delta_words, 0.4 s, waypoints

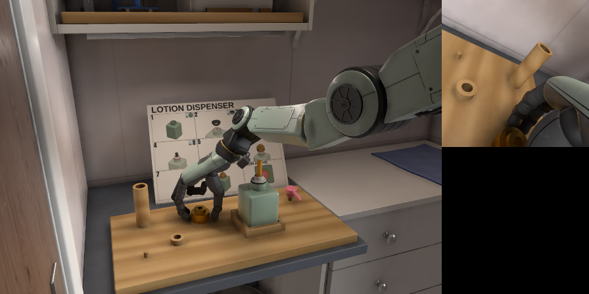R -57 451 771, 0 100 0, -100 0 9, 55, tips 19 19 149, 31 93 150, 8 94 150, -13 48 79. Base. Camera 497, 0 34 94, 100 1 0

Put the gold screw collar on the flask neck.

R up 1 tipaway 0 close 3t500504500i499498500m500498500r500500500 B500500500
